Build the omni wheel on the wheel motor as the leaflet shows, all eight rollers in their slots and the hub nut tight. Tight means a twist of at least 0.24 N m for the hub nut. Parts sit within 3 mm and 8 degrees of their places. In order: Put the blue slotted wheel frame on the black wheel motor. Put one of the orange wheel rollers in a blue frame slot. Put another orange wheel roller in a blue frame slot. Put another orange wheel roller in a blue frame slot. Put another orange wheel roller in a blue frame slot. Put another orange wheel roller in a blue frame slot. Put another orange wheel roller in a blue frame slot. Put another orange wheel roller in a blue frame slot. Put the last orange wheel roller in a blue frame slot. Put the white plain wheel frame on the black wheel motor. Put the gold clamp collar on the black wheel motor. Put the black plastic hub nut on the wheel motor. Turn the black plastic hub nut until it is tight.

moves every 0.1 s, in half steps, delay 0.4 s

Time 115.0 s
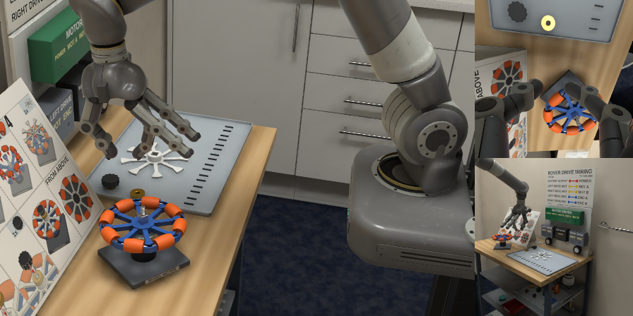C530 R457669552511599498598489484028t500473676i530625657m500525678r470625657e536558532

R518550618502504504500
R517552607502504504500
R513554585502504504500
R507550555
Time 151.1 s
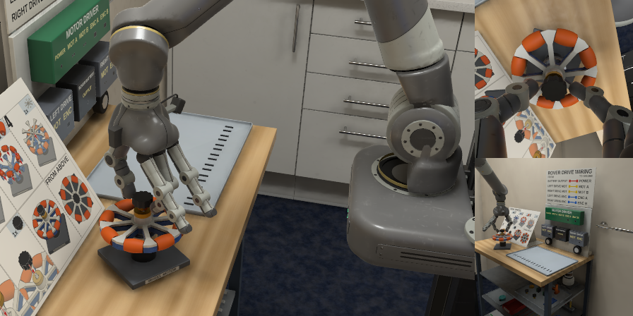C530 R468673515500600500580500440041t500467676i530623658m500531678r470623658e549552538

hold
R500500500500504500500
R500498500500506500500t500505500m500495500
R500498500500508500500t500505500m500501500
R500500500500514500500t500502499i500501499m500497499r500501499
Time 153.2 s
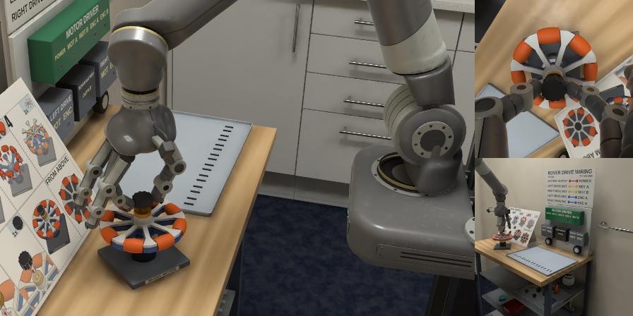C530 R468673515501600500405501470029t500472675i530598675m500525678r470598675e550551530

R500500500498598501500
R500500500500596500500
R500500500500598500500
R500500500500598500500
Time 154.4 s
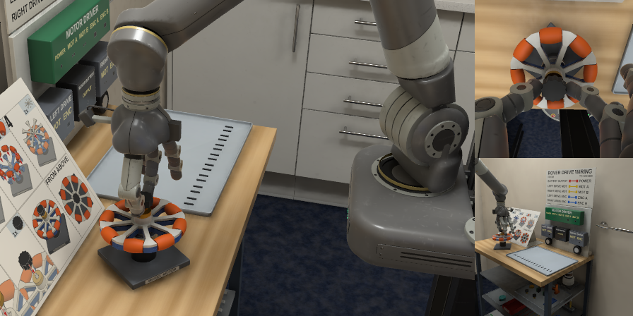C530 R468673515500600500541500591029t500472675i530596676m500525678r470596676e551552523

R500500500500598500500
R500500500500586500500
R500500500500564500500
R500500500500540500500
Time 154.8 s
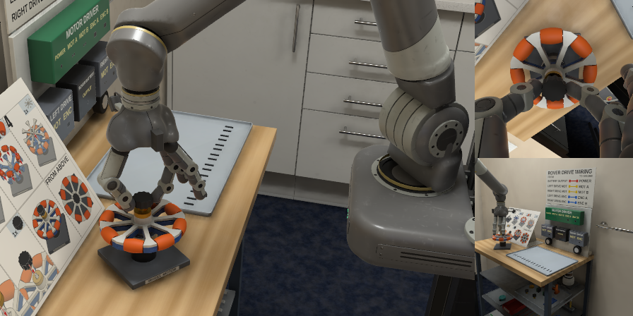C530 R468673515500600500589500545029t500472675i530596676m500525678r470596676e551552520

R500500500500518500500
hold
hold
R500500500501498502500t500509497i500499500m500486495r500499500
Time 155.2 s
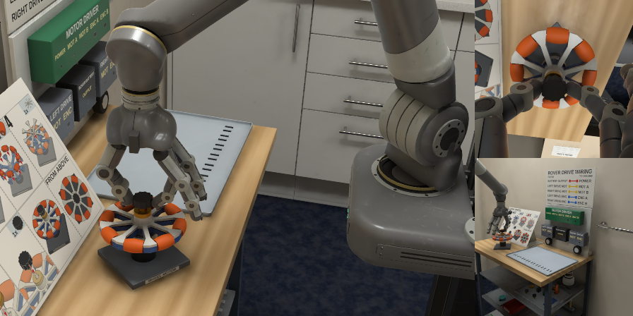C530 R468673515500600500599500486029t500472675i530596676m500525678r470596676e552552517

R500500500501494502500t500503499m500495498
R500500500500488500500t500499500i500501500m500501500r500501500
R500500500500480500500t500498500i500501500m500502500r500501500
R500500500500460500500t500497500m500503500
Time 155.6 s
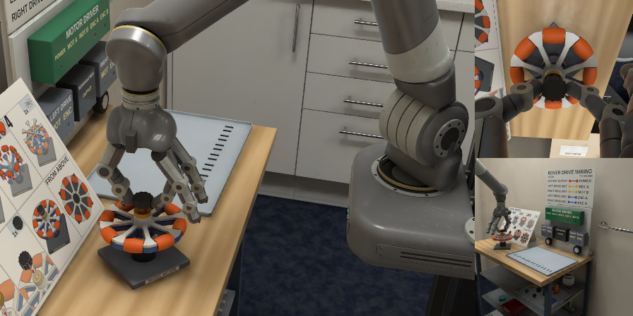C530 R468673515500600500599500484029t500472675i530595676m500525678r470595676e552552517

R501500502500438500500t500496500m500504500
R501500502500416500500t500496500
R500498500500404500500i500514492r500514492
R500498500500402500500i500520488r500520488
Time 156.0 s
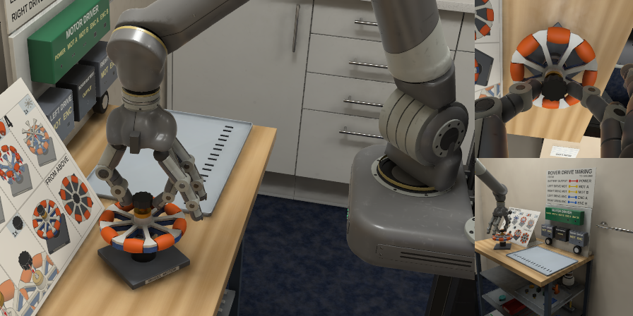C530 R468673515500600500600500503034t500470676i530596676m500528678r470596676e552552518

R500500500500402500500i500520487m500501500r500520487
R500500500500402500500i500516489r500516489
R500500500500404500500i500510492r500511492
R500500500500404500500i500507494
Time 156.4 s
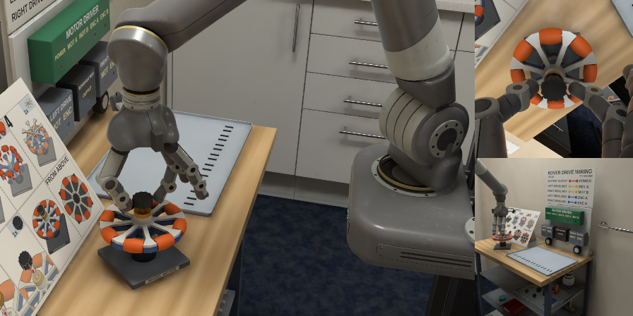C530 R468673515500600500574500567041t500467676i530607670m500531678r470606670e552552521

R500500500500404500500r500503497
R501500502500404500500r500502498
R501500502500402500500i500501499r500503497
R500498500499402498500r500504496
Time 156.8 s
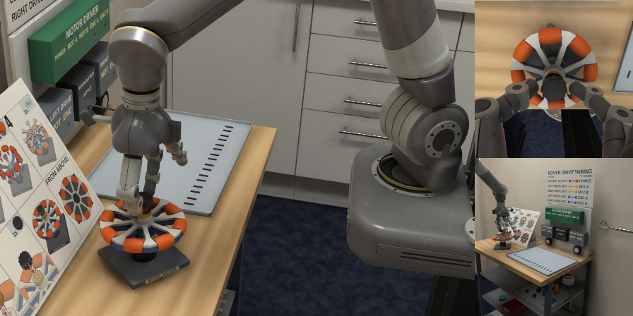C530 R468673515500600500516500599042t500467676i530622660m500531678r470623659e551551523

R500498500499404498500
R500500500500404500500r500504496
R500500500500404500500r500503497
R500500500500404500500
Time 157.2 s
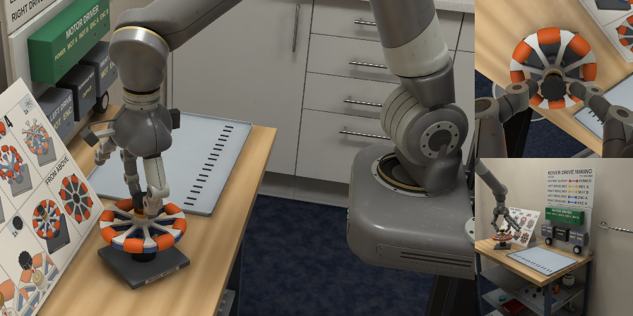C530 R468673515500600500443500582042t500467676i530624657m500532678r470622660e551551526

R501500502500404500500
R501500502500404500500
R500500500500404500500r500503497
R500500500500404500500
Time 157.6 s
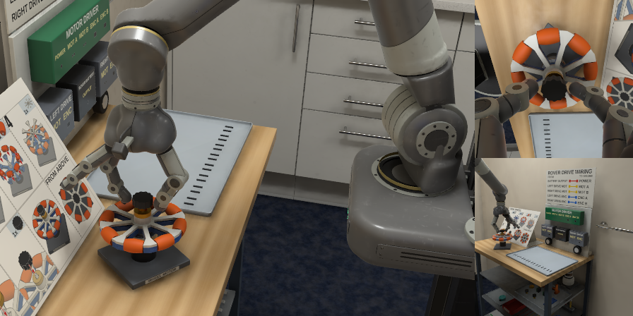C530 R468673515500600500401500511042t500467676i530624657m500532678r470621660e550551529

R500500500500402500500
R500500500500404500500r500503497
R500500500500404500500
R500500500500402500500
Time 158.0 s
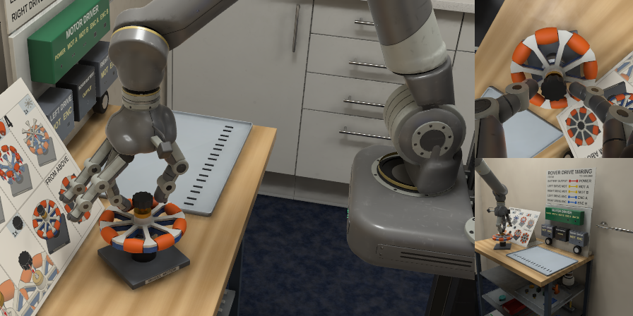C530 R468673515500600500420500440042t500467676i530624657m500532678r470620661e550551532

R500500500500404500500r500503497
R500500500502404499500
R500500500502404499500r500503497
R500500500500404500500r500503497
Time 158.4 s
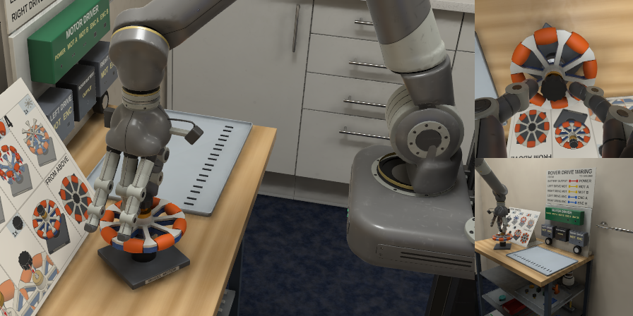C530 R468673515500600499484499401042t500467676i530624657m500532678r470619662e550552534

R499500503500416500500r500503497
R498500501500438500500
R500500500500462500500r500505496
Rr500506495
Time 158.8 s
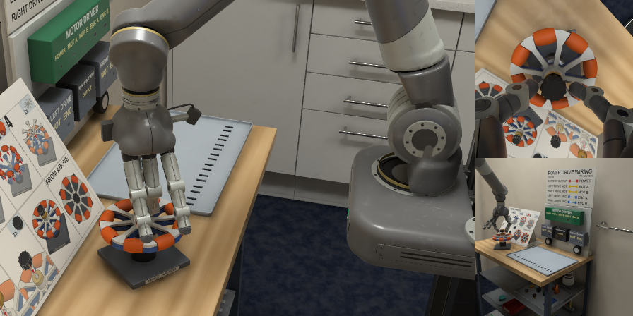C530 R468673515500600500557500418042t500467676i530624657m500532678r470617664e549552537

R500500500500498500500
Rr500505496
Rr500505496
Rt500504500m500495500r500506494
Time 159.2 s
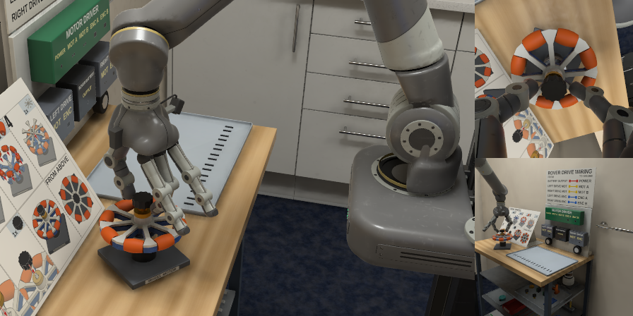C530 R468673515500600500580500440042t500467676i530624657m500532678r470618663e549552538

R501498502500502500500r500504496
R500500500500504500500t500504500m500495500
R500500500500506500500t500504500m500495500
R500500500500506500500t500504500m500495500
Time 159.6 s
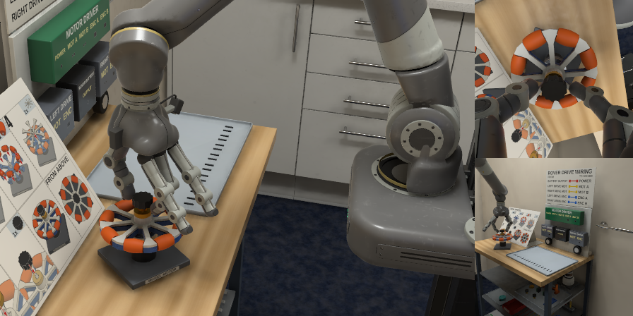C530 R468673515500600500580500440041t500467676i530624657m500531678r470622660e548552538

R500500500500508500500t500501500m500499500
R500500500500522500500t500504499i500498502m500492498r500498502
R500500500500546500500t500508497i500494505m500486495r500493506
R500500500500568500500t500511496i500493506m500482493
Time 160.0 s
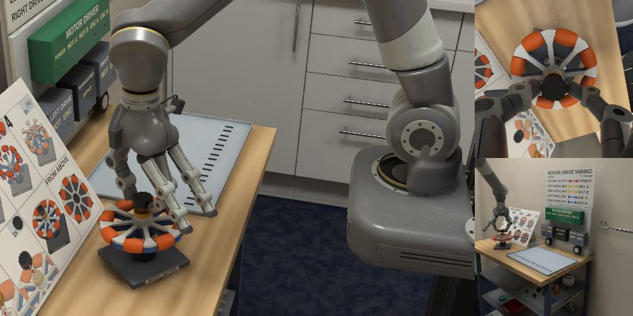C530 R468673515500600500577500437032t500471676i530624657m500527678r470624657e549552538

R500500500500584500500i500492506r500492506
R500500500500594500500t500511497i500492506m500482494r500492506
R501498502500598500500i500492506r500492506
R501498502500598500500i500492505r500492505
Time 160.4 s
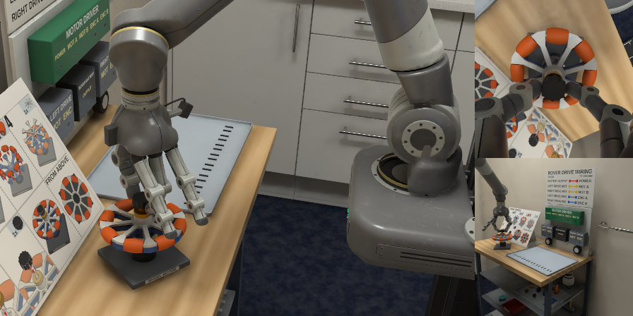C530 R468673515500600500559500419030t500472675i530621660m500525678r470621660e549552537

R500500500500598500500i500492505r500492505
R500500500501598502500i500492505r500492505
R500498500501598502500i500492505r500492505
R500498500500598500500i500492504r500492504
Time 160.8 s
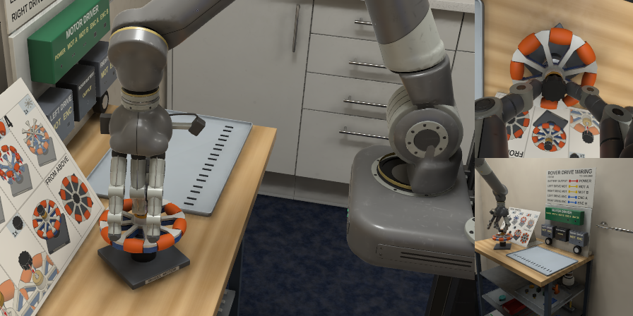C530 R468673515501600500480500402029t500472675i530611668m500525678r470610668e549552534

R501500502500596500500i500493504
R501500502500598500500i500494503r500496502
R500500500498598501500r500496501
R500500500500598500500
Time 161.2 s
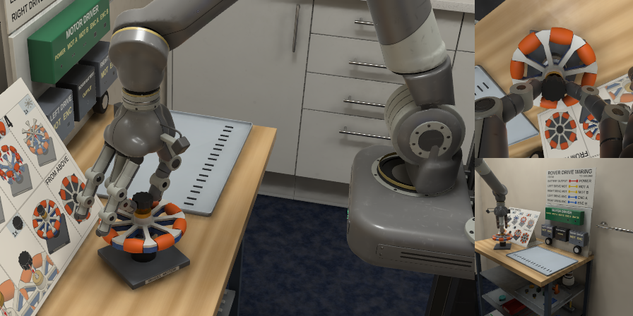C530 R468673515500600500417500444029t500472675i530601673m500525678r470600674e550551531

R500498500500598500500
R500500500500598500500
R500500500500598500500
R500500500500598500500
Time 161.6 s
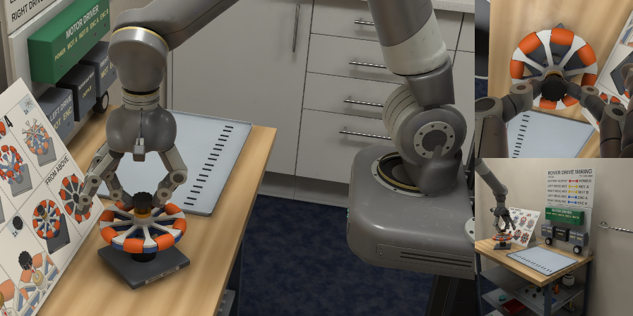C530 R468673515500600500401500517029t500472675i530596676m500525678r470594676e550551529

R500500500500598500500
R500500500500596500500
R500500500500596500500
R500500500500598500500
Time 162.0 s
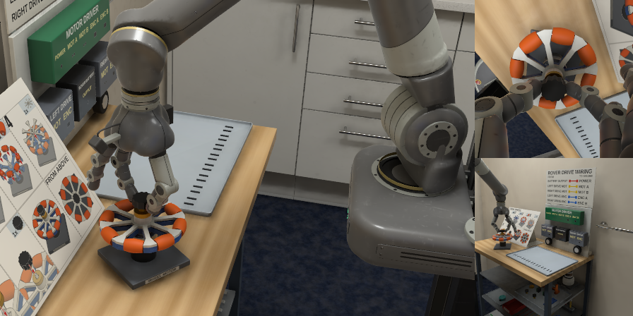C530 R468673515500600500434500575029t500472675i530595676m500525678r470594676e550551527

R500500500500598500500
R500500500500598500500
R500500500500598500500
R500500500500598500500
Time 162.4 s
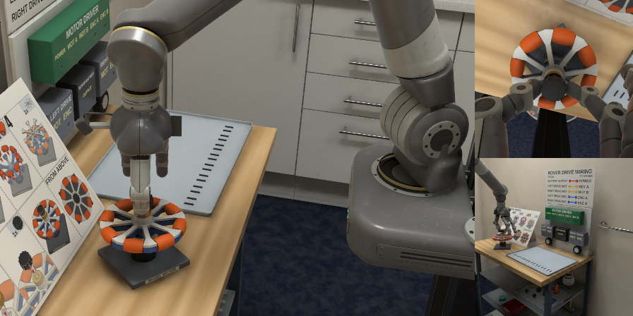C530 R468673515500600500514500599029t500472675i530595676m500525678r470594676e551552524

R500500500500598500500
R500500500502598499500
R500500500502594499500
R500500500500576500500
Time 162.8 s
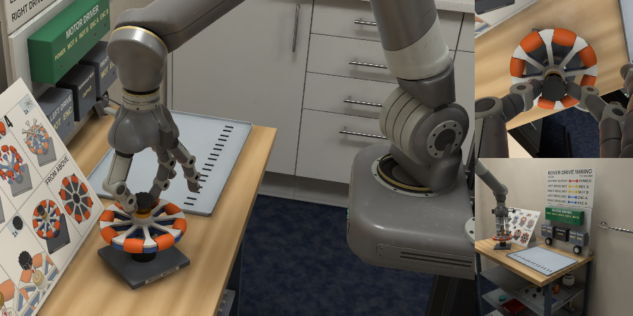C530 R468673515500600499573500569029t500472675i530595676m500525678r470594676e551552522

R500500500500554500500e504502485
R500500500500528500500
R500498500500508500500
hold
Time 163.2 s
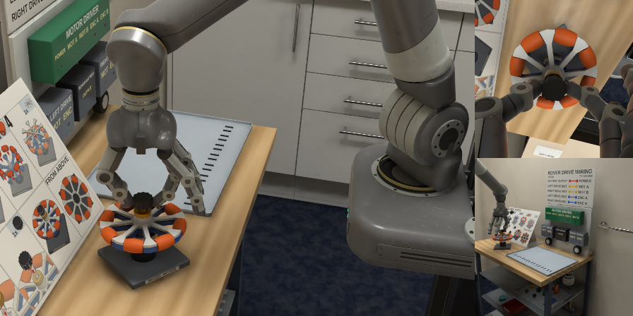C530 R468673515500600500600500497029t500472675i530595676m500525678r470594676e552552518

hold
R500500500500498500500t500506498m500490497
R500500500500496500500t500501500m500499500
R500500500500490500500t500499500m500501500
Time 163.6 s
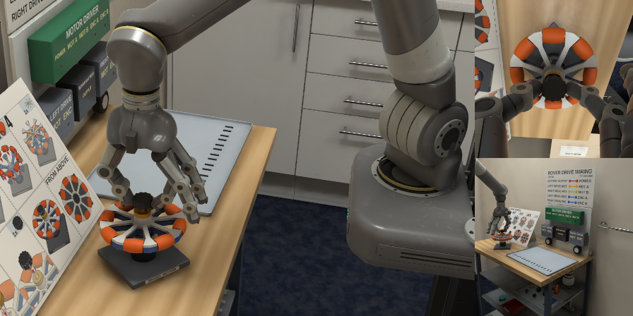C530 R468673515500600500599500484029t500472675i530595676m500525678r470594676e552552517

R500500500500480500500t500497500m500502500
R500500500500458500500t500496500m500503500
R500500500500436500500t500496500m500504500
R500500500500418500500i500510495r500510495
R500500500500404500500i500517491r500516492
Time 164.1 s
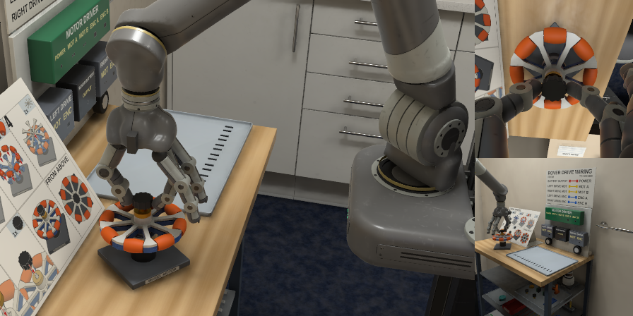C530 R468673515500600500600500490032t500471676i530595676m500527678r470594676e552552517

R501500502500400500500i500517490r500522488
R500500500500402500500i500515490m500501500r500516490
R500500500500404500500i500511492r500514490
R500498500498404501500i500511491r500509493
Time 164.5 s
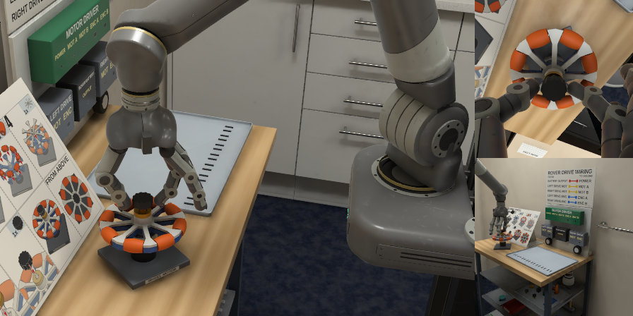C530 R468673515500600500590500543040t500467676i530600674m500530678r470599674e551552520

R500498500500402500500
R500500500500402500500r500503497
R502500499499404498500i500504496
R501500502500404500500
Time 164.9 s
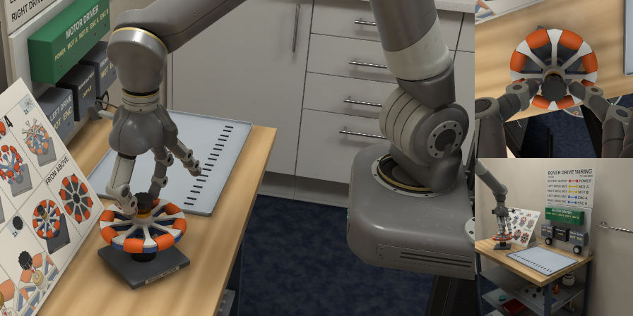C530 R468674515500600500544500590041t500467676i530618663m500531678r470618663e551552522

R500500500500404500500
R500500500500404500500i500504496
R500500500500404500500
R500498500500404500500
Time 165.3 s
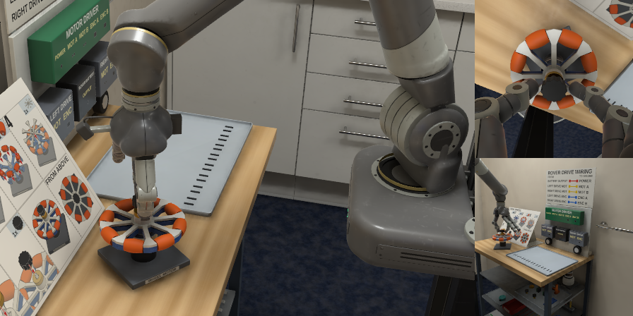C530 R468673515500600500460500592041t500467676i530622659m500531678r470624657e551551525

R500500500500404500500
R500500500500404500500
R501500502500404500500
R501500502500404500500
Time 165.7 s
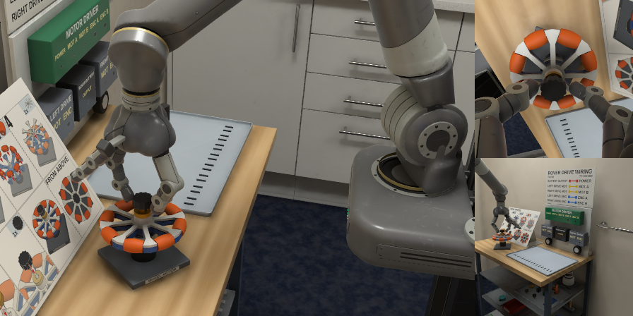C530 R468673515500600500412500548041t500467676i530622660m500531678r470625657e551551527

R500500500502404499500
R500500500502404499500
R500500500500404500500
R501500502500404500500
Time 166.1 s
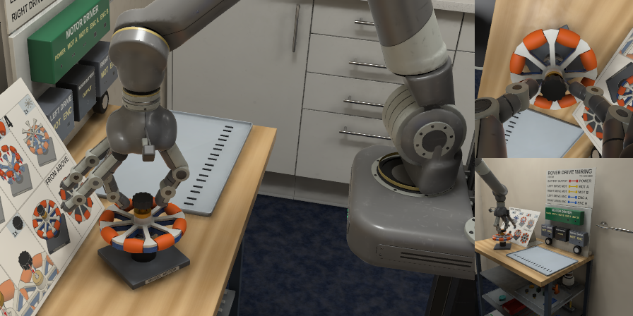C530 R468673515500600500406499465041t500467676i530622660m500531678r470625657e550551531

R500500500500404500500
R500500500500404500500
R500500500500404500500
R500500500502402499500
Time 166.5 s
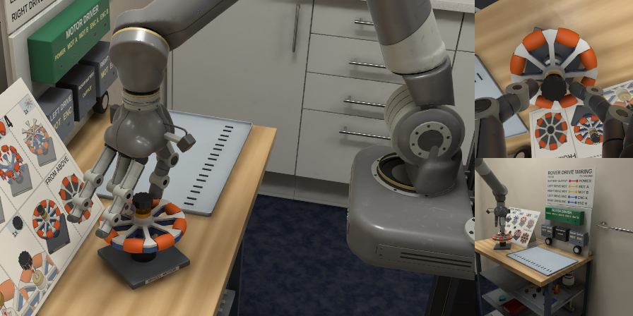C530 R468673515500600500448500415041t500467676i530622660m500531678r470625657e550552533

R500500500502402499500
R500500500500416500500
R500500500500438500500
R500500500500462500500
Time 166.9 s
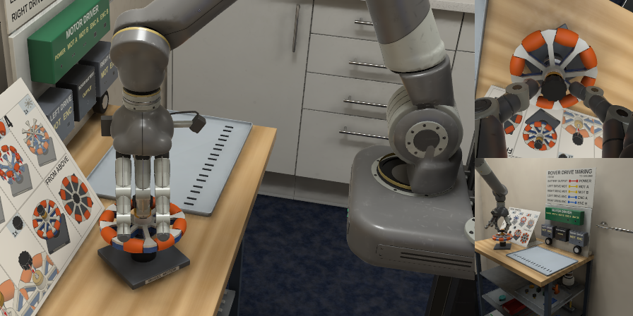C530 R468673515500600500521500402041t500467676i530622660m500531678r470625657e550552535

hold
hold
hold
Rt500505500i500503497m500494500
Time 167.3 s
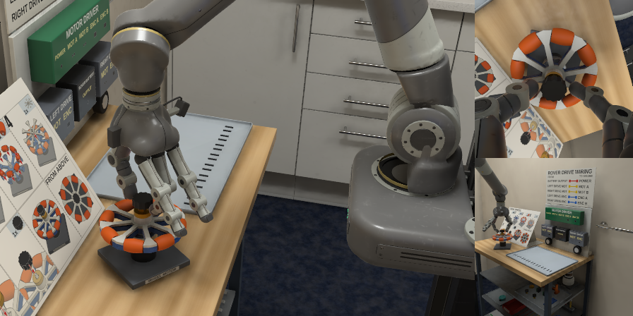C530 R468673515500600500576500435041t500467676i530622660m500531678r470625657e549552538

R500500500500502500500
R500500500500504500500
R500500500500506500500t500505500m500494500
R500500500500508500500t500501500m500498499
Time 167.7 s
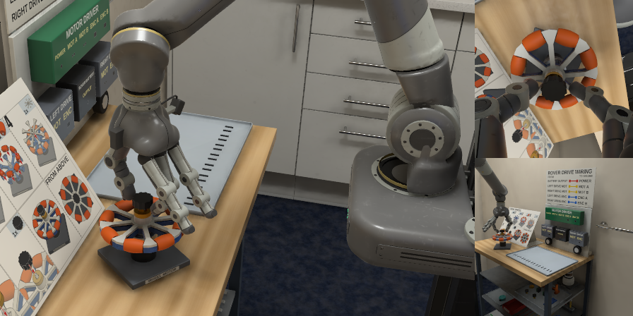C530 R468673515500600500579500439040t500467676i530622660m500531678r470625657e549552538

R500500500500514500500t500504499i500502498m500491497r500497503
R500500500500532500500t500509497i500499501m500485494r500493506
R500500500500554500500t500511496i500495504m500481493r500493506
R500498500500578500500i500493506m500482494r500492506
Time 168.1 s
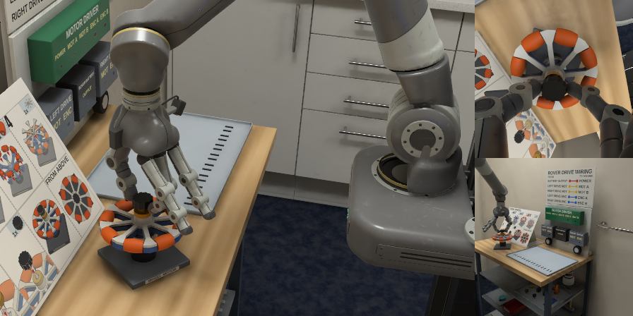C530 R468673515500600500577500436032t500471676i530621661m500526679r470625657e549552538

R500498500500592500500t500511496i500492506r500492506
R500498500500596500500t500511497i500493505r500492506
R500498500500598500500r500492505
R500498500500598500500i500499501r500492505
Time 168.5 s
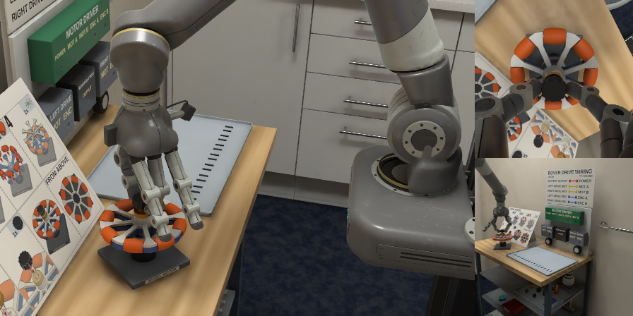C530 R468674515500600500553500415030t500472675i530617664m500525678r470619662e549552537

R500498500500598500500r500492505
R500498500500598500500i500501499r500492505
R501498502500598500500r500492504
R501498502500598500500
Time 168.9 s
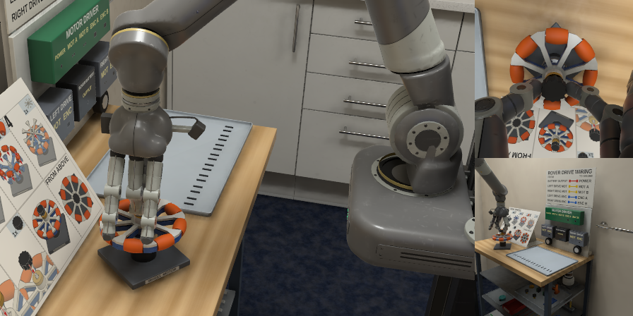C530 R468674515500600500480500402029t500472675i530607671m500525678r470609669e549552534

R500498500500598500500i500497502
R500498500501598502500i500496502r500496502
R500498500501598502500
R501498502500598500500
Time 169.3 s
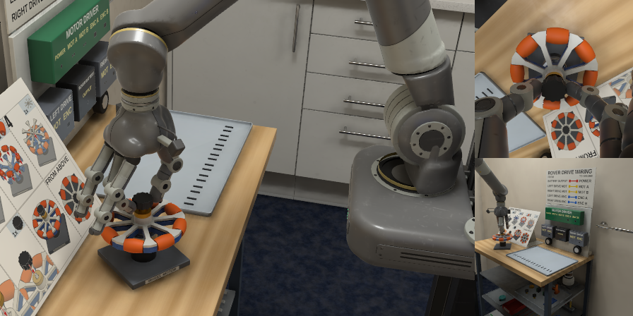C530 R468674515501600500412501452029t500472676i530607670m500525678r470598675e550552531

R501498502500598500500i500496502r500499500
R500498500500598500500
R500498500500598500500i500495502
R500498500500596500500
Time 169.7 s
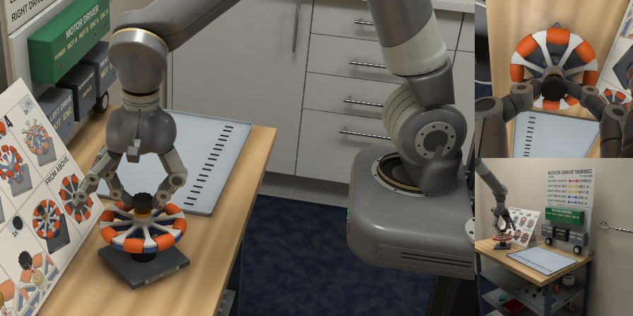C530 R468674515500600500404500527029t500472676i530603673m500525678r470595676e550552528

R500498500501598502500i500497501
R500500500501598502500i500496501
R500498500500598500500
R500498500500598500500
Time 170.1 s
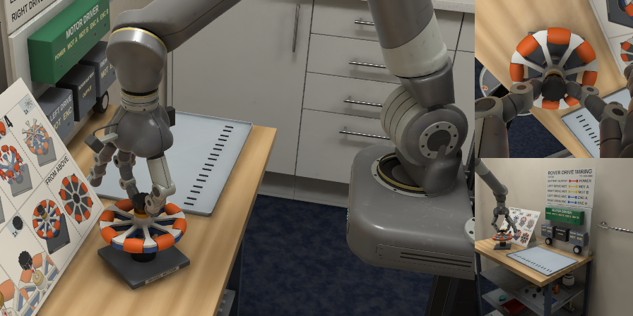C530 R468674515501600500449501586029t500472676i530598675m500525678r470594676e550552526

R500500500500598500500
R500498500500596500500
R500498500500598500500
R500500500500598500500
